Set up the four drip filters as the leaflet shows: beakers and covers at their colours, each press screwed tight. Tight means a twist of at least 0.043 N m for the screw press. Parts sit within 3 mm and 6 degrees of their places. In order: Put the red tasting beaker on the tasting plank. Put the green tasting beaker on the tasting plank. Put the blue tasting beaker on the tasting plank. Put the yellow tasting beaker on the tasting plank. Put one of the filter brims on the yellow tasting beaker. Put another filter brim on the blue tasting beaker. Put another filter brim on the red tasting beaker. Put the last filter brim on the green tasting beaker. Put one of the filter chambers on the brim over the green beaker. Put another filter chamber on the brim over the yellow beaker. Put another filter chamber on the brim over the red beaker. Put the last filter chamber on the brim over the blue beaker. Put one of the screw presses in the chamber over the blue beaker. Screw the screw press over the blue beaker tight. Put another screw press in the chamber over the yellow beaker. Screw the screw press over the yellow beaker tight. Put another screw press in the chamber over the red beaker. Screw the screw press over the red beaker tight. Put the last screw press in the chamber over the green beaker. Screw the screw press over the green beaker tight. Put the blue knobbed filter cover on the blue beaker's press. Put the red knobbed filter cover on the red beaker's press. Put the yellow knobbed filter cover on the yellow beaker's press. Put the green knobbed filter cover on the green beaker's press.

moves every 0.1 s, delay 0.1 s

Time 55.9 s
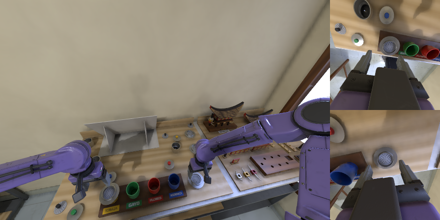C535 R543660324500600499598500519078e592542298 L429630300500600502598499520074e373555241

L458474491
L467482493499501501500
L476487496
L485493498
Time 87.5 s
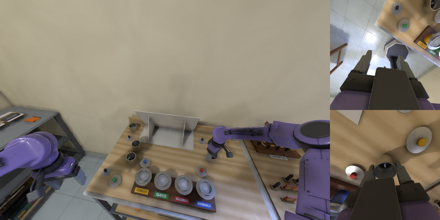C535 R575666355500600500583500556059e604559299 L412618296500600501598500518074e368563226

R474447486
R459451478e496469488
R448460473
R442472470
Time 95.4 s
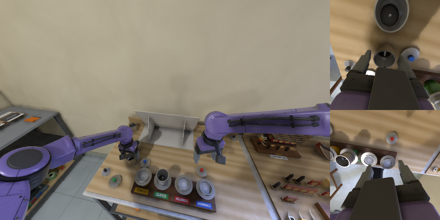C535 R544619322500600500598500519074e601526274 L447665351500600501599500483078e409574288

hold
L500502500
L500502500500499500500
hold
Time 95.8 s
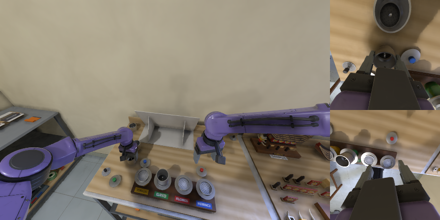C535 R544619322500600500598500519074e601526274 L447666352500600502599500484058e409575288

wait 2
L499490500
L499476499
L502457495
L508446487e489467490
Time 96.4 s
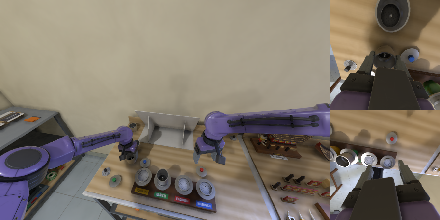C535 R544619322500600500598500519074e602526274 L447662351500600502599500485058e409573287

L516444478e489465488
L524450469e490466487
L531459461e494468488
L536469455
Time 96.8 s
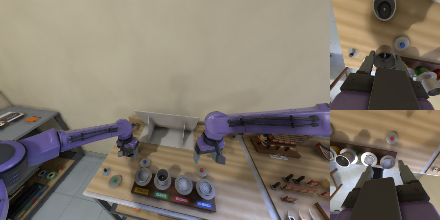C535 R544619322500600500598500519074e602526274 L452646345500600503599500485058e405562284

L539478450
L540485448
L537493451e507482496
L532500457e508489499
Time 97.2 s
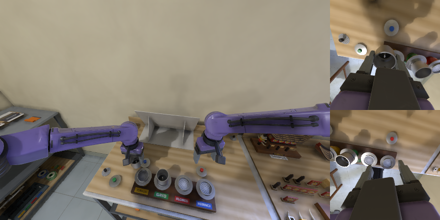C535 R544619322500600500598500519074e601526274 L464638330500600503599500485058e405553281

L523507469
L515511481
L507509491
L503506496
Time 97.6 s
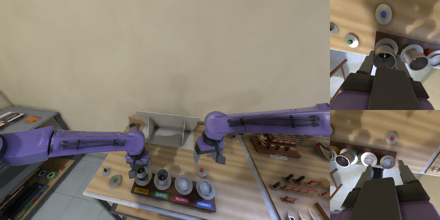C535 R544619322500600500598500519074e601526274 L471640320500600502599500485058e407550281

hold
hold
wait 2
L501502500
L501504500
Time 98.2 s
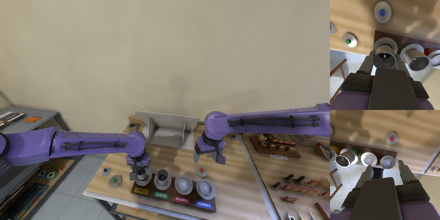C535 R544619322500600500598500519074e602526274 L472641320500600502599500485058e408550281

L501506500
L501507500
L501508500
L500508500
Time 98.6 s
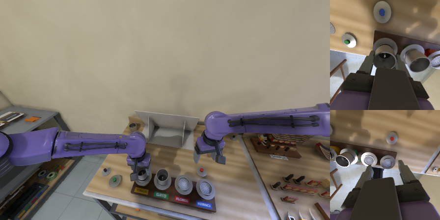C535 R544619322500600500598500519074e602526274 L472643320500600502599500485058e408551282

L500508500
L500507499
L500506499
hold
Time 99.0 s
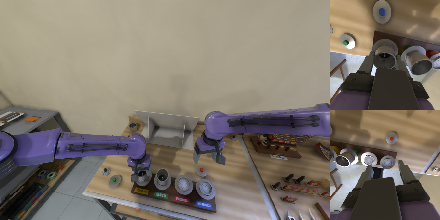C535 R544619322500600500598500519074e602526274 L472645320500600502599500485058e409552282

hold
L500502500
hold
hold
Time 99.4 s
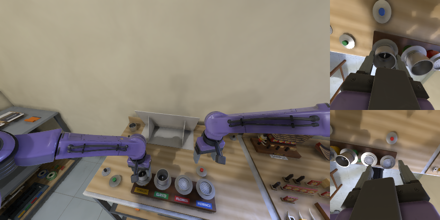C535 R544619322500600500598500519074e601526274 L472646320501600502599500485058e409552283

L500500500
hold
hold
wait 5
L500500500500500500516
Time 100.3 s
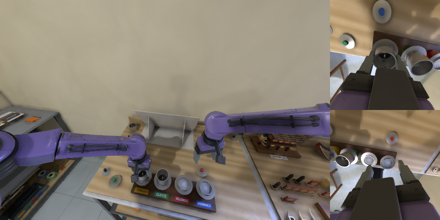C535 R544619322500600500598500519074e602526274 L472646320500600502599500485058e409552282

hold
hold
hold
L500498500
L500487500
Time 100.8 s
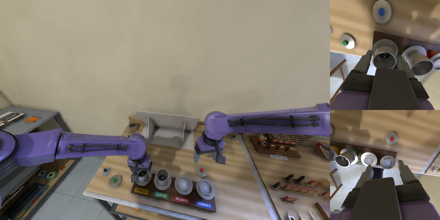C535 R544619322500600500598500519074e602526274 L472646320500600502599500485074e409552282

L499473500
L494455498e489479484
L485444495e481476476
L469446489e468478466
